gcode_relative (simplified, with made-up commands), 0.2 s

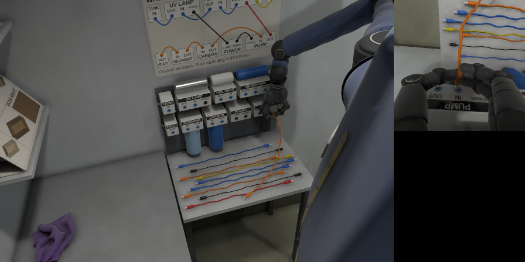R 429 -842 935, 6 -8 -100, 77 63 0, 3, tips 0 -14 158, 15 9 161, -15 13 160. Base. Camera 155 474 1883, 38 -70 -61, -91 -41 -9

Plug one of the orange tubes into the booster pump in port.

G91 G1 X2.8 Y-1.2 Z-0.1 A1.2 B0.8 C1.5 S0.0
